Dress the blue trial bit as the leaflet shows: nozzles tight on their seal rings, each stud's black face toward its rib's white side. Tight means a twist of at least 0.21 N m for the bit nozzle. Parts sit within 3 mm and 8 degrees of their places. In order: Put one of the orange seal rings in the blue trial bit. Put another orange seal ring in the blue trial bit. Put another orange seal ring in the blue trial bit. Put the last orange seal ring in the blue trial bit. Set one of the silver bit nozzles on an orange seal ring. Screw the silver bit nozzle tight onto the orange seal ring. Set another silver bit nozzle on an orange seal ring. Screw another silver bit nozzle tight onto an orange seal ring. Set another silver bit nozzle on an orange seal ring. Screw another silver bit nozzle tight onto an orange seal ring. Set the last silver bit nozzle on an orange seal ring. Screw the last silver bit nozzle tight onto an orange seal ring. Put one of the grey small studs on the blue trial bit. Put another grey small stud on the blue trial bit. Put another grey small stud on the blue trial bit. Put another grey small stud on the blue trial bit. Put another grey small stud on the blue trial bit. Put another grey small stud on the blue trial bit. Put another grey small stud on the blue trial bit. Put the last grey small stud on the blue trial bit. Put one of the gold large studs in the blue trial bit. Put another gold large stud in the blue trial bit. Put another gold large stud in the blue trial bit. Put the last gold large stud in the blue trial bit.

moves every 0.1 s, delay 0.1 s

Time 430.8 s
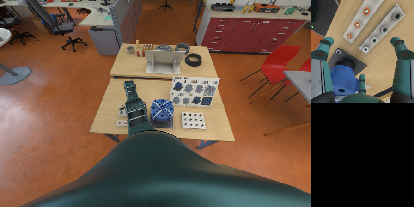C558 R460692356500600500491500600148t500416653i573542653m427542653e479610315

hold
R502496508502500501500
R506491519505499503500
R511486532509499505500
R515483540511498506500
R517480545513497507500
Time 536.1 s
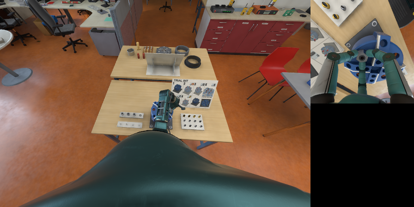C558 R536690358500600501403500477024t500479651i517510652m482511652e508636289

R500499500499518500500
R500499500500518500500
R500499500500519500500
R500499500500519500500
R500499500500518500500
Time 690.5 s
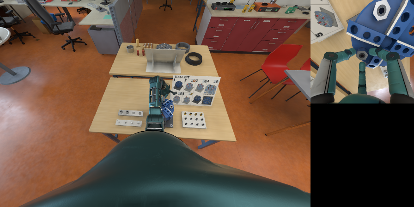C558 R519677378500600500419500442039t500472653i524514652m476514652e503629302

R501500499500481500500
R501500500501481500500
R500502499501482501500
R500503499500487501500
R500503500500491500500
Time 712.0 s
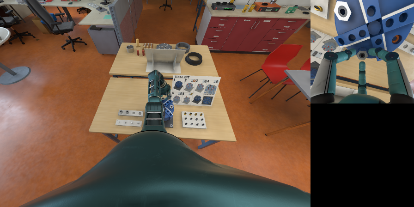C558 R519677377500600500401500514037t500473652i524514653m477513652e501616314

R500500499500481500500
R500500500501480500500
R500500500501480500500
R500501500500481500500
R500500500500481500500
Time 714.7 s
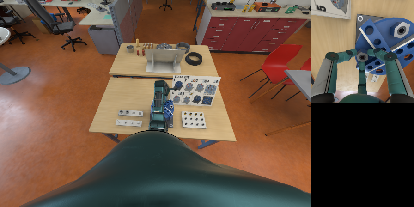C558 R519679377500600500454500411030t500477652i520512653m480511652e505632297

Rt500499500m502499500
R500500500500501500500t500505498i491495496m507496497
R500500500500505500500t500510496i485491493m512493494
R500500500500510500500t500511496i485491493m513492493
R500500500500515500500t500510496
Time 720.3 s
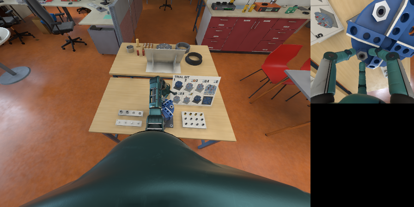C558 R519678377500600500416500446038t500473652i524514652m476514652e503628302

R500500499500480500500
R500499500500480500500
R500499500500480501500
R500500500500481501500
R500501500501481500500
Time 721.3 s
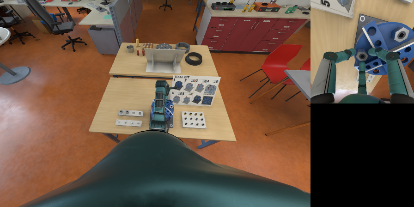C558 R519679377500600500467500406038t500473652i524514652m476514652e506633296

R500502500
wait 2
Rm499500501
hold
Rt500504500i497498500m503498500
Rm505497500
Rt500504501i496498501
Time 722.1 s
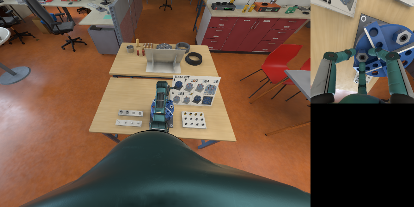C558 R519679377500600500470500405035t500475652i522513652m477513652e506633296

Rt500504500i496498500m504498500
Rt500504500i496498500m504497500
Rt500505500i495497500m504497500
Rt500501500i499500500m501500500
Rt500506497i492496496m508496496
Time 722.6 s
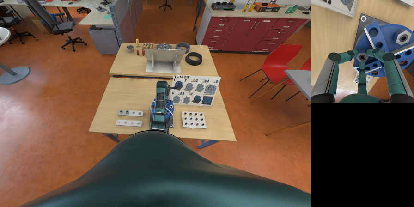C558 R519679377500600500470500405025t500479653i518511653m482510653e506633296

Rt500511494i485492491m515492491
Rt500516492i481489488m519489488
R500499500500501500500t500515493i482489490m518489490
R500499500500505500500
R500499500500511500500
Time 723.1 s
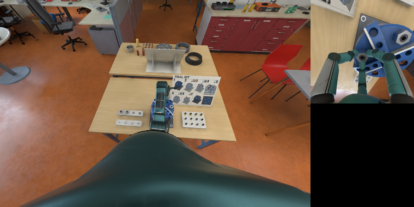C558 R519680377500600500467500406022t500480652i517510652m483510652e506633296

R500499500500515500500
R500499500500518500500
R499499500500519500500
R499499500500520500500
R499499500500520500500
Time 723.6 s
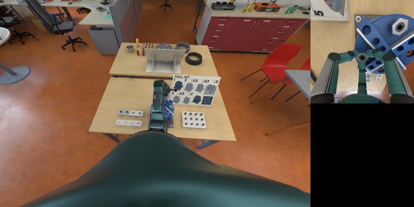C558 R519680377500600500440500420022t500480652i517510652m483510652e504631298

R500499500500519500500
R500499500500519500500
R499499500500519500500
R499499500500519500500
R499499500500519500500
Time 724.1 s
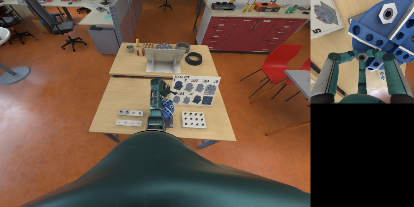C558 R519680377500600500416500445022t500480652i517510652m483510652e503628302

R499499500500519500500
R499499500500519500500
R499499501500519500500
R499499501500519500500
R499499500500519500500
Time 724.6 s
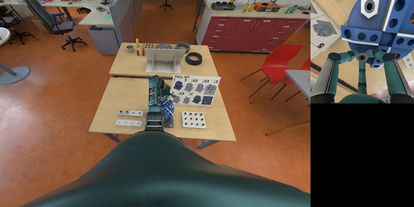C558 R519680378500600500403500476022t500480652i517510652m484510652e502624307

R499499500500519500500
R499500500499519500500
R499500500499519500500
R499500500500519500500
R499500500500519500500
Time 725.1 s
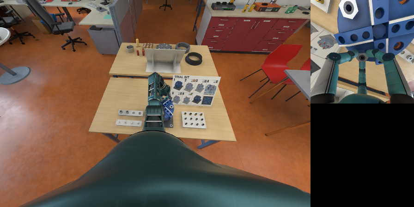C558 R519680378500600500400500506022t500480652i517510652m483510652e501619312

R499500500500519500500
R499500500500519500500
R499500500500519501500
R499500500499518501500
R499500500499515500500
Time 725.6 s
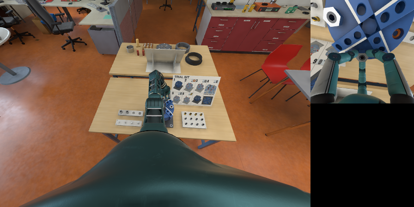C558 R519680378500600500409500542022t500480652i517510652m483510652e502609320

R499500500500511500500
R499500500500508500500
hold
hold
hold
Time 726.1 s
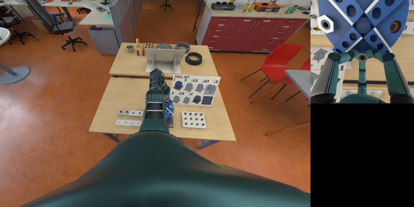C558 R519680377500600500415500553022t500480652i517510652m483510652e502604323

R499498500t500511495i487492493m513492493
R499497500t500504499i495497498m505497498
R499495501500497500500t500499500i501500500m499500500
R499492500500492500500t500499500
R499493500500487500500t500499499i501501499m499501499
R499497499500483500500t500499499i502501500m498501500
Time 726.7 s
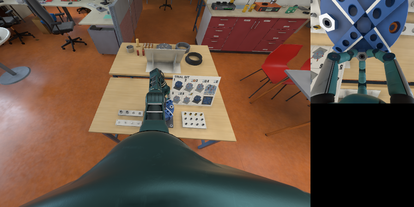C558 R519678378500600500411500546026t500477653i518511652m482510652e502609320

R500500499500480500500t500495499i505503500m494503500
R500500499500480500500t500495500
R501500500500480500500i504502500
R500500500500480500500
R501501500500480500500
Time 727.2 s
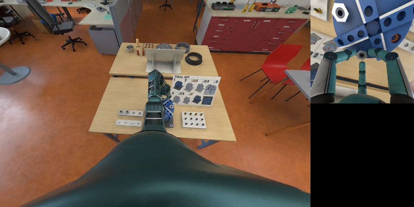C558 R519677377500600500401500514037t500473652i523513652m477513652e501618313

R501501500501480500500
R501501500501480500500
R500501500500480500500m499500500
R499500500500480500500
R499500500500480500500
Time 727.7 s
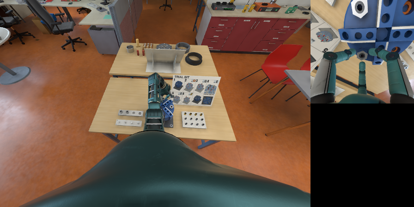C558 R519677378500600500402500478039t500472652i524514652m476514652e502624307

R500500500500481500500
R500500500500481500500
R500500500500480500500
R500500499500480500500
R501500500501480500500
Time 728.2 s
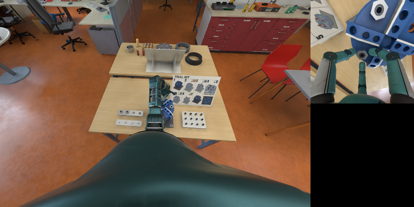C558 R519678377500600499416500445039t500472652i524514652m476514652e503628302

R501500500501480501500
R500500499500480501500
R500500499500481500500
R500501500500480500500
R500500501500480500500
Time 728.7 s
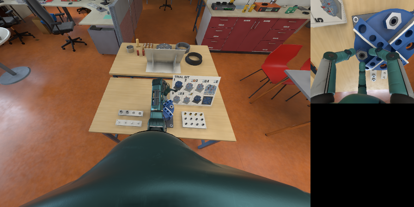C558 R519678377500600500440500420039t500472652i524514652m476514652e505631298

R500501500500481500500
R499503500501483500500
R500504500500487500500
R500504501500491501500
R500503501500495501500
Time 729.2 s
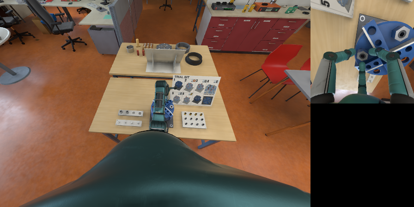C558 R519679377500600500466500406039t500472652i524514652m476514652e506632296

R500503500500497500500
R500501500500498500500
hold
hold
Rt500502500i499499500m502499500
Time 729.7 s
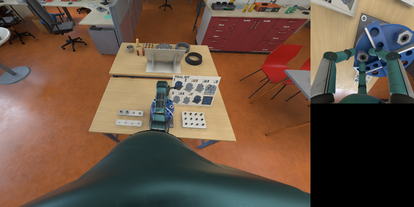C558 R519680378500600500470500405039t500472652i524514652m476514652e507632296

Rt500504500i497498500m504498500
hold
Rt500504500i497498500m504498500
Rt500504500i497498500m504498500
Rt500504500i496498500m504498500
Rt500504500i501500500m499500500
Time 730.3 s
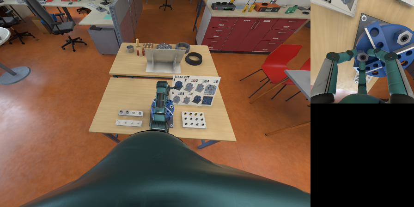C558 R519679378500600500470500405028t500478652i521512652m481511652e507632296

Rt500502499i496498498m504498498
Rt500508496i488493494m512493494
Rt500509495i485492493m514492493
R500500500500501500500
R500500500500504500500i487493494
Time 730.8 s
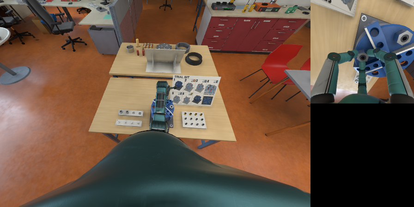C558 R519680378500600500470500405025t500480651i519511652m482510652e507632296

R500499500500508500500
R500499500500513500500m512493494
R500500499500517500500
R500500499500519500500
R500500499500519499500
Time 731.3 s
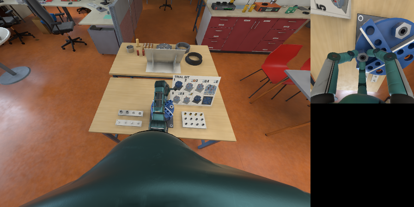C558 R519680377499600500449500414025t500480651i519511652m482510652e505632297

R500500499500519499500
R500500499500519500500
R499499499500520500500t500510496i487493494m513493494
R499499499500520500500
R499499499500519500500i486492493m514492493
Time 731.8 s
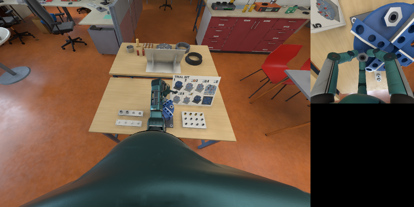C558 R519680377500600500422500437024t500480651i519511652m483510652e503629300

R499499499500519500500t500512495i484491492m515491492
R499499499499519500500t500514494i483490491m517490491
R499499499499519500500
R499499499500519500500
R499499499500519500500
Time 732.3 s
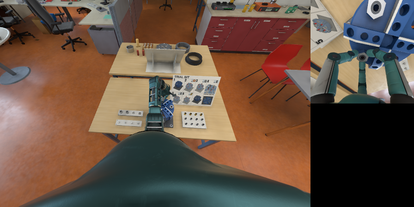C558 R519680377500600500406500466024t500480652i518511652m483510651e502626305

R499499499500519500500
R499500499499519500500
R499500498499519500500
R499500498500519500500
R499500499500519500500
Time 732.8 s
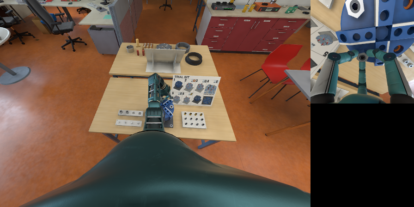C558 R519680377500600501400500500024t500480652i518510651m483510652e501620310

R499499499499519500500
R499500499499519501500
R499500499500519501500
R499499499500519500500
R499499499500519500500
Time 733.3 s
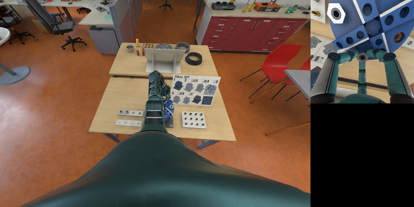C558 R519680377500600501406500533024t500480652i518510651m483510652e502612317

R499499499499516500500
R499499499499513501500
R499499499500509501500t500512494i486491492m515491492
R498499499500506500500t500513493i484490491m517489490
Ri484490491m517489490
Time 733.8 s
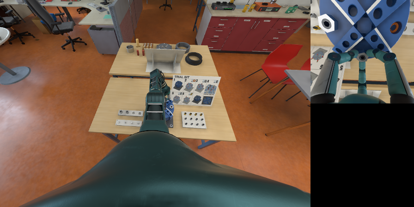C558 R519680377500600500415500552024t500480651i518510651m483510652e502605322

Rt500513494m517489491
R499499499500500501500m517489491
hold
hold
R499498500t500510495i488492494m513492493
R499497500500499500500t500504498i496497498m504497498
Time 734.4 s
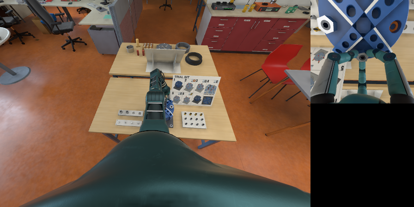C558 R519680377500600500416500554024t500480651i518510651m483510652e503604323

R498494500500496500500t500499500i501500500m499500500
R498492500500493500500t500499500
R499493500500488500500t500499500i502501500m499501500
R500497500500483500500t500499500i502501500m498501500
R500500500500481500500t500497500i503502500m496502500
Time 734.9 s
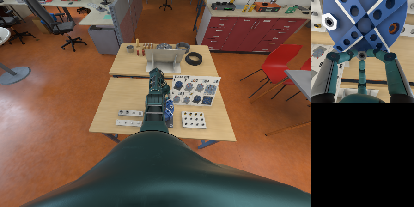C558 R519677378500600500410500543028t500478652i520511652m481511652e502610319

R500501500500480500500t500496500m496502500
R500501500500480500500i503501500m497502500
R500500499500481500500t500498501i502501501
R500500500500481500500m498501501
R500501500500480500500t500499500
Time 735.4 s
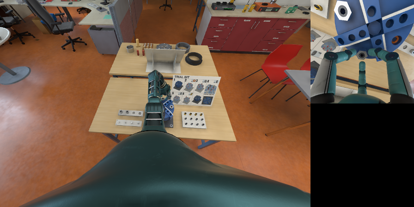C558 R519677377500600500401500512036t500474652i523513652m477513652e501617314

R500501500501480500500
R500501500501480500500t500499500
R500500500500481500500
R500500500500481500500
R500500500500480500500
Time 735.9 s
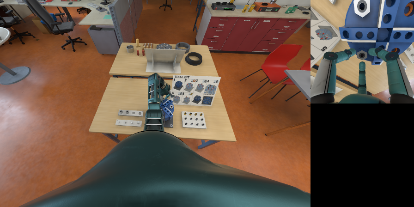C558 R519678377500600500403500477039t500472652i524514653m476514653e501623308

R500500500500480500500
R501500500500480500500
R500500500501480500500
R500500500501481500500
R500500500500481501500
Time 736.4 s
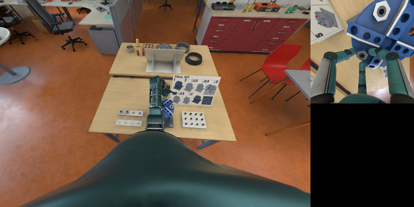C558 R519678377500600500419500442039t500472653i524514653m476514653e503629301

R500500500500481501500
R499500500500480500500
R499501500500481500500
R500503500500484500500
R500504500501488500500
